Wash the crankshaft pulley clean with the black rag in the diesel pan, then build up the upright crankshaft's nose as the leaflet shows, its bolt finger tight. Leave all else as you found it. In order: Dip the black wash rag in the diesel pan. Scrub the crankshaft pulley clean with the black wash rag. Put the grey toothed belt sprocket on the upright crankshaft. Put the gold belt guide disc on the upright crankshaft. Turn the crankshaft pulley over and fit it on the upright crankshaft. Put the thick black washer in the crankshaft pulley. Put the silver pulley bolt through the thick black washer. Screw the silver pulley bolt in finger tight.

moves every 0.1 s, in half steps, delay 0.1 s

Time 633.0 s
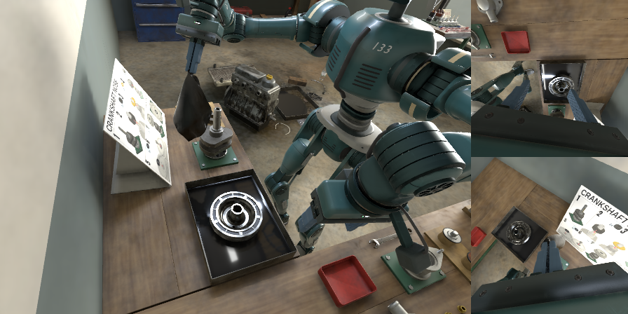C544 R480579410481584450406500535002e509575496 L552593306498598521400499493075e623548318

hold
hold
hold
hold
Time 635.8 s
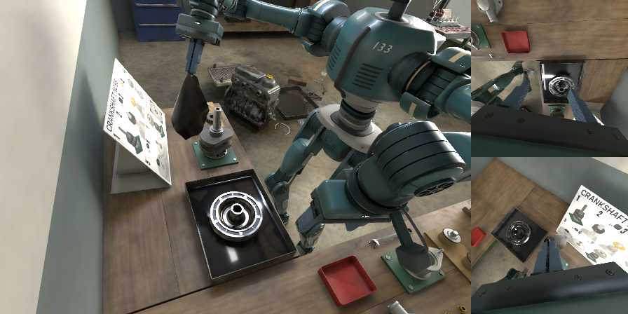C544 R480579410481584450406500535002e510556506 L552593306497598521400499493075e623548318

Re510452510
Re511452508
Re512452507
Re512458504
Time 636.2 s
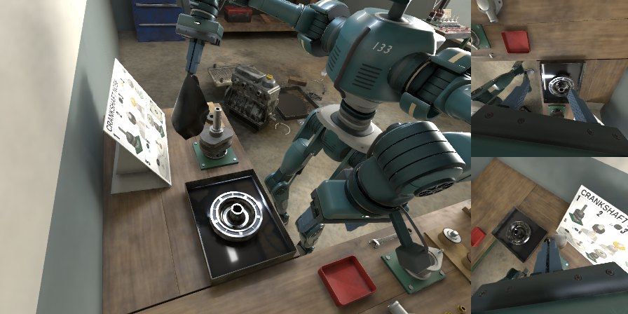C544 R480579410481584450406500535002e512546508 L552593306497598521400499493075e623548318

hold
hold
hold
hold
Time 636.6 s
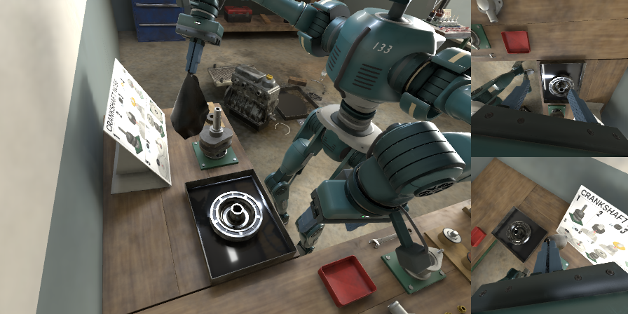C544 R480579410481585450406500535002e513543508 L552593306498598521400499493075e623548318

R504510488503500500500
R511524473505500496500
R518544451511500496500
R522558434514500495500e491498420
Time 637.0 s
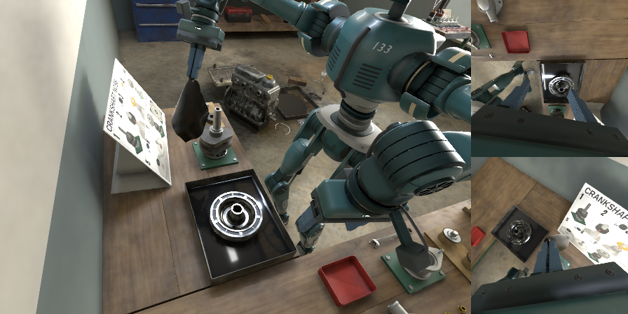C544 R482584405483587454406500535002e512543501 L552593306498598521400499493075e623548318

R527566422516500495500e494500405
R527566418518500493500
R529570419516500492500
R528574423515500494500
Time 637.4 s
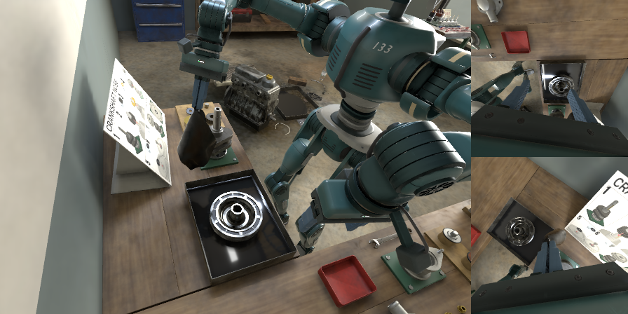C544 R488598387488593465406501535002e511545479 L552593306498598521400499493075e623548318

R523582437512500497500
R519592449510500497500
R511602466507500498500
R505606481
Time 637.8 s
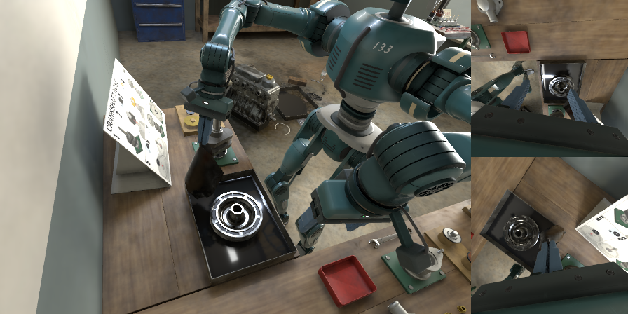C544 R492618376490596473407500536002e514554463 L552593306498598521400499493075e623548318

R502606494
R500602500
R500590500500500500500
R500580500
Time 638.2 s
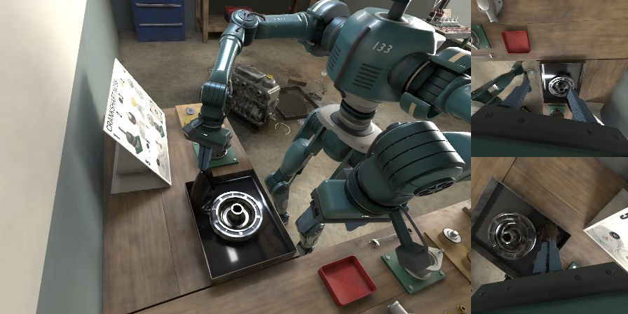C544 R492640375490596474407500536002e515566459 L552593306498598521400499493075e623548318

R498570499
R498566499
R500566500
R502564501
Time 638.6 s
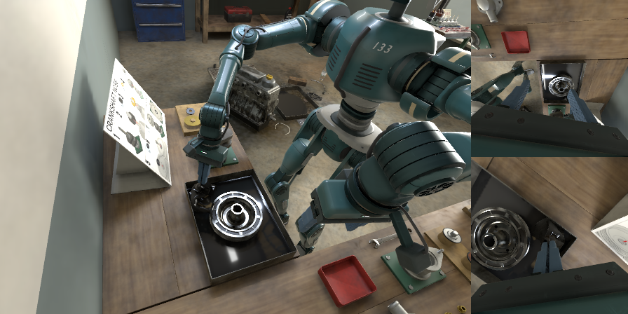C544 R492654375490596474407500536002e517575456 L552593306498598521400499493075e623548318

R500554503
R500540500500500500540
R500522500500500500540
R500508500500500500540
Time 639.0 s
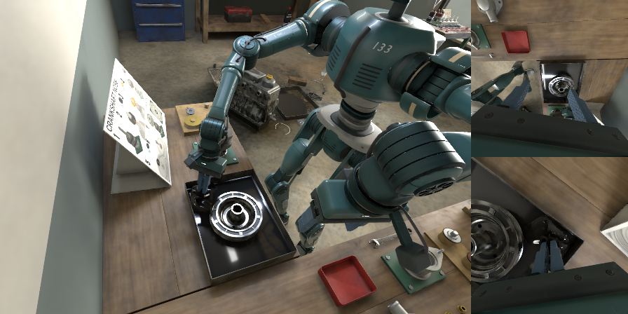C544 R493663375490596474407500536015e519581455 L552593306498598521400499493075e623548318

R499500502500500500540
R500500500500500500534
hold
hold
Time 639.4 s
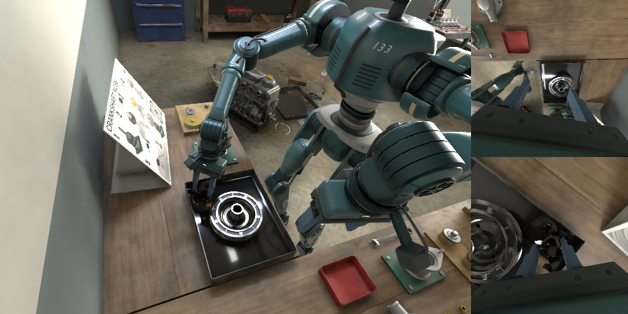C544 R492663375490596474407500536051e519581455 L552593306498598521400499493075e623548318

hold
hold
hold
hold
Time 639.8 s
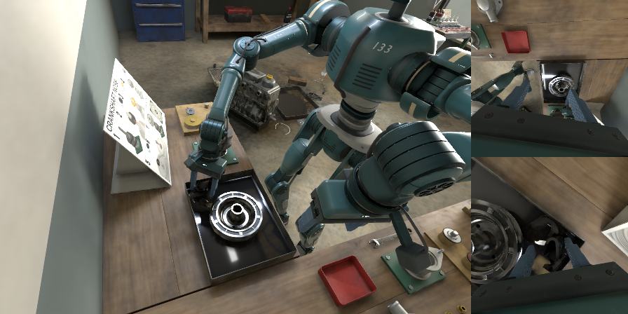C544 R492664375490596474407500536058e519581455 L552593306498598521400499493075e623548318

hold
R499500502
hold
hold
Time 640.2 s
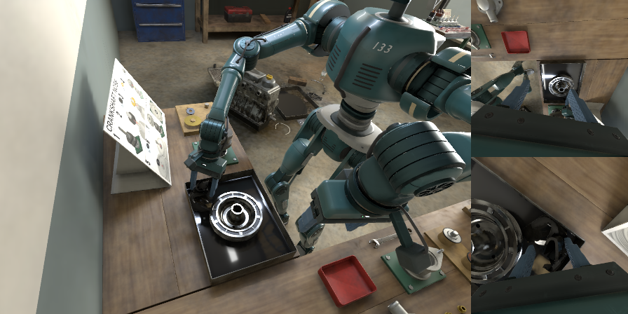C544 R492664376490596474407500536058e519581455 L552593306498598521400499493075e623548318

hold
R498508499
R500516497
R501522496
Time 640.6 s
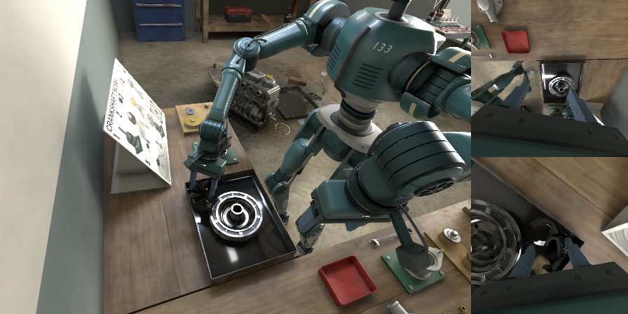C544 R492665375490596474407500536058e520582454 L552593306498598521400499493075e623548318

R501524496
R502524497
R501520496500500500460
R502514497500500500460
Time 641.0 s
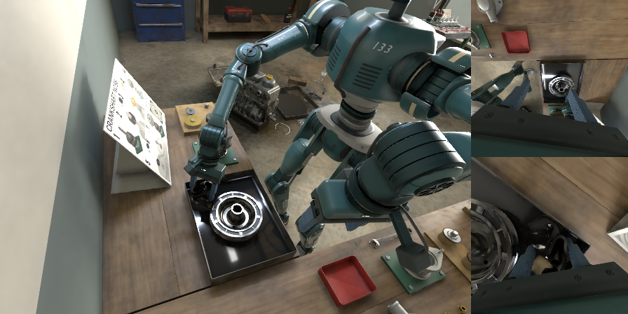C544 R492669375489596474407499536056e522585452 L552593306497598521400499493075e623548318

R504510498500498497460
R507510498500498497490
R508510499500500497490
R506510499500500497490
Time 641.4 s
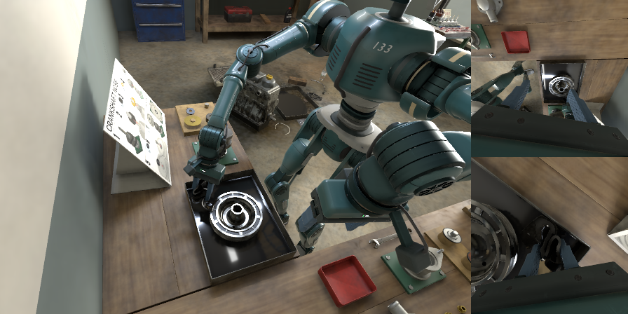C544 R492669374489596473407499536031e522585452 L552593306497598521400499493075e623548318

R506512499500500497490
R507510500500498497490
R507510500501498498490
R507512500502500497490
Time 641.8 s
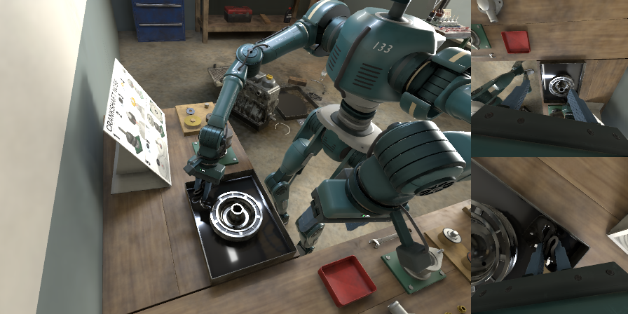C544 R491669374489596473406499535018e522586452 L552593306497598521400499493075e623548318

R508512499501500496491
R507512500500500497492
R506512499501500498493
R506512499501500498493
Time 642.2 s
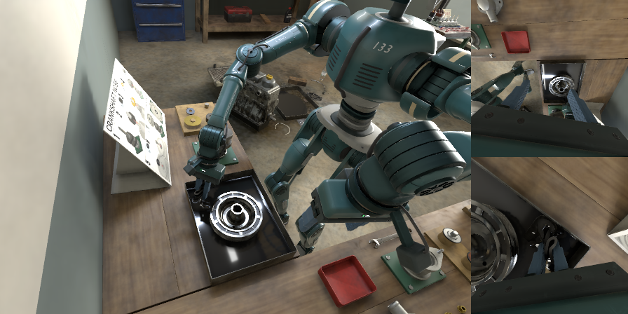C544 R492669374489596473407499535014e522586452 L552593306497598521400499493075e623548318

R507512500501500498493
hold
hold
hold
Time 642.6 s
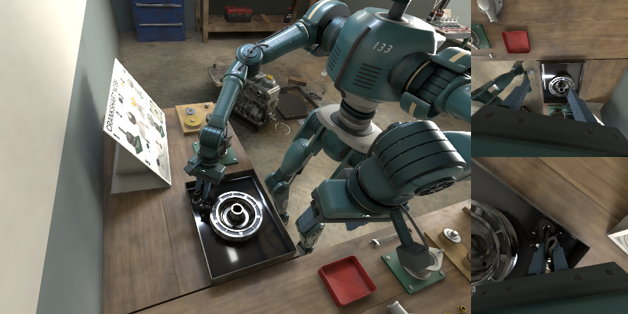C544 R492669374489596473407499536014e522585452 L552593306497598521400499493075e623548318

hold
R506496499
R506474499
R505440496
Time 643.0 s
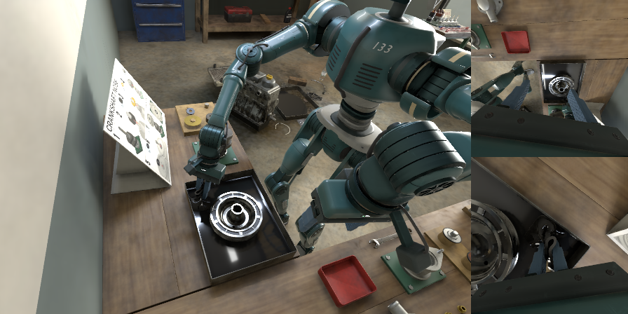C544 R492667374490596474406500535013e521584453 L552593306498598521400499493075e623548318

R508414493501500498500e480438510
R525416481
R543442470496500502500
R545482464482500507500
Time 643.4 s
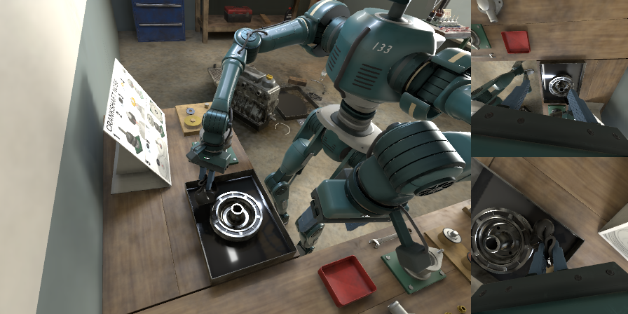C544 R497651370490596473406500535013e518572453 L552593306497598521400499493075e623548318

R536516469472500511500
R529532469468500513500
R525532461469500511500
R511522436480500507500
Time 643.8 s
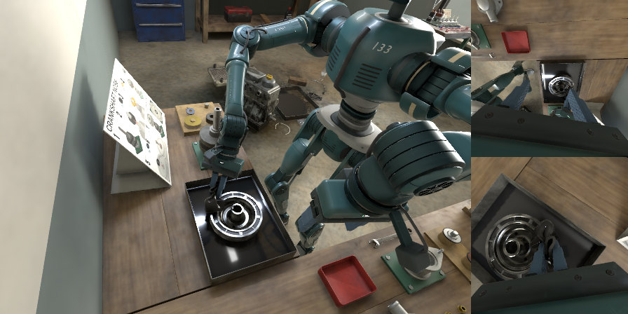C544 R504656363482586453406500535013e517574455 L552593306498598521400499493075e623548318

R499514412
R514512405
R543512414
R574510436
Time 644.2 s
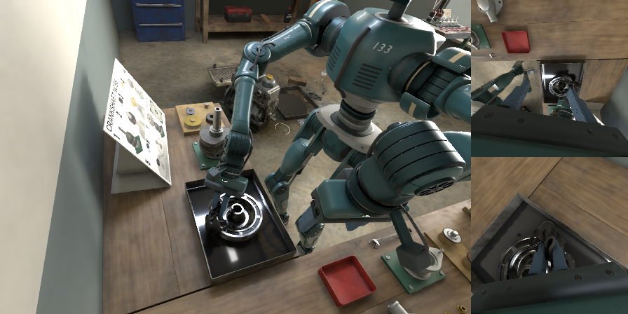C544 R508656344481584450406500535013e530582440 L552593306497598521400499493075e623548318

R593510460
R601512496
R600514531e480478513
R579512565e461478535
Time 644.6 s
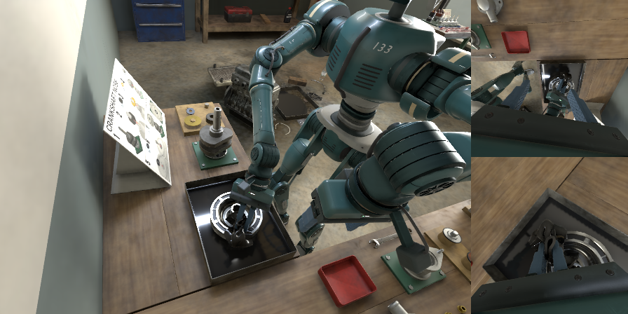C544 R527657342480584449406499535013e532578437 L552593306497598521400499493075e623548318

R556510585
R521508599
R490506603
R455506592e452482574
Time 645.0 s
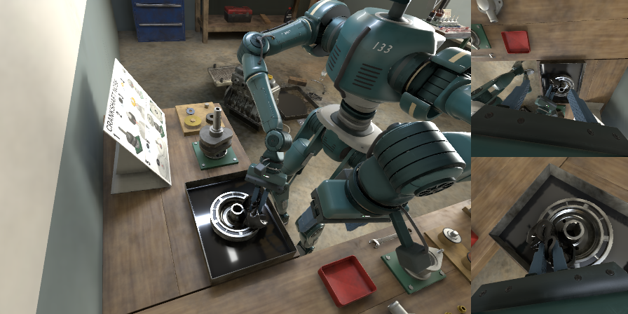C544 R533657361481584449406500535013e520573450 L552593306497598521400499493075e623548318

R427504570e464480561
R407506537e477486543
R398506505e492492517
R406506469e510506480
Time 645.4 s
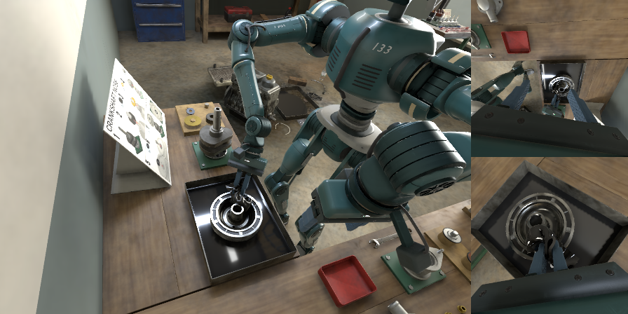C544 R516656369482584449406500535013e515570459 L552593306497598521400499493075e623548318

R419506438e526524452
R453504414e543538430
R484502402
R523502404
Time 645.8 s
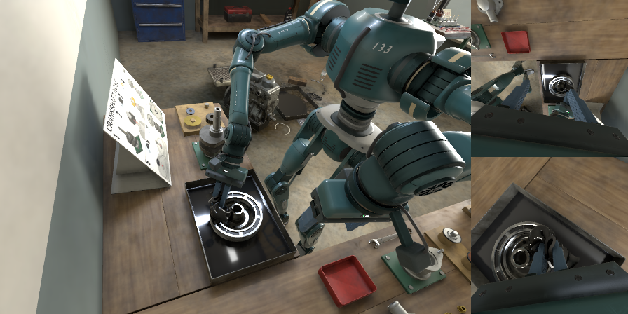C544 R505656352481585450406500535013e523576446 L552593306498598521400499493075e623548318

R553504417
R580504441
R595506474
R597506511e494480501
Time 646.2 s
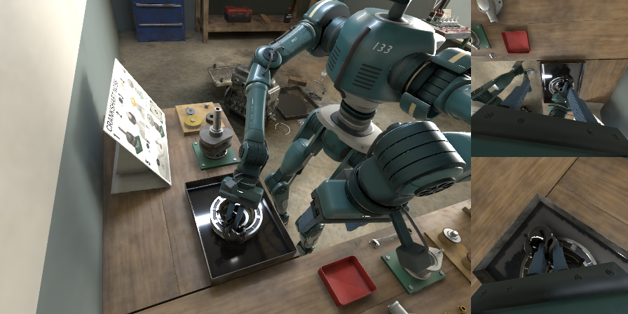C544 R520656340481584449406500535013e534578435 L552593306497598521400499493075e623548318

R589506542e474478521
R567504571e459468537
R538506592e451466551
R503506602e446472564
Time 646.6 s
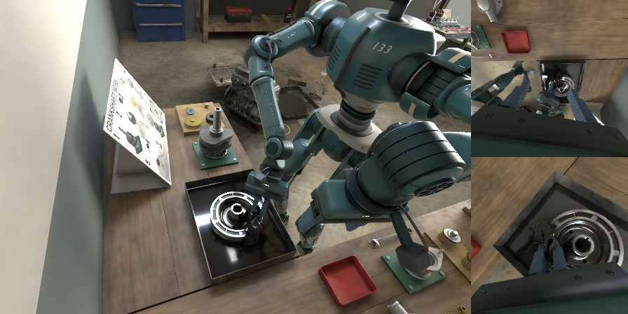C544 R535656353481584449406500535013e526572442 L552593306497598521400499493075e623548318

R469506600e447478573
R435506582e456482567
R414508557e467486560
R399506524
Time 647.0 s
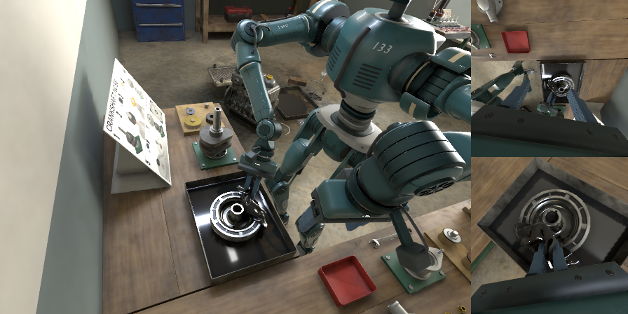C544 R524657369482584449406500535013e516568456 L552592306497598521400499493075e623548318

R396508489e496514512
R410508454e513532480
R430508427
R463508409
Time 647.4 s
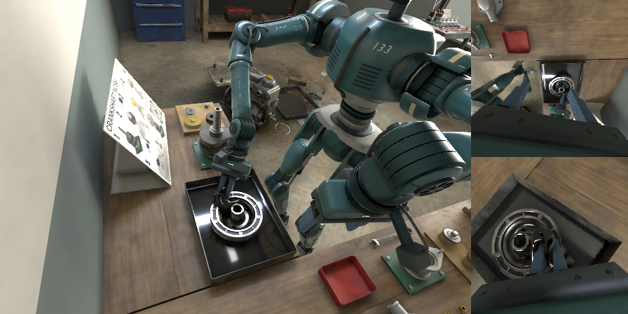C544 R506657361481584450406500535013e519572452 L552592306497598521400499493075e623548318

R498508403
R537508412
R567506425
R589506455
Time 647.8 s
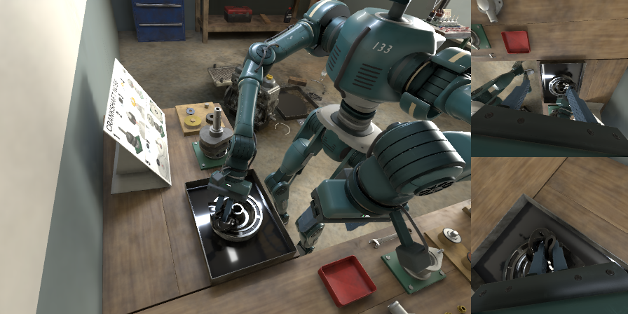C544 R512657342481584450406500535013e532580437 L552593306498598521400499493075e623548318

R598506487e512488484
R596506523e483486512
R584506551e466488532
R556506578e452484549
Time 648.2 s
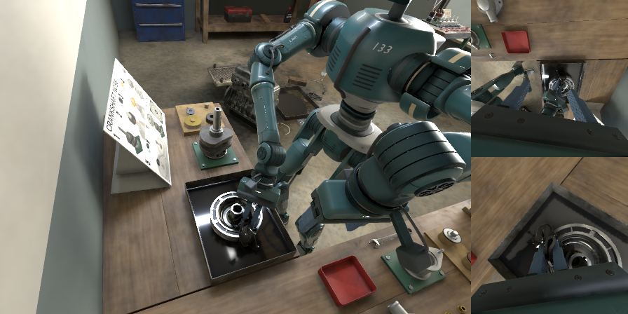C544 R531657345480584449406499535013e530577438 L552593306497598521400499493075e623548318

R530508596e448482558
R493508598e447482570
R463508592e452484569
R431508571e462488564
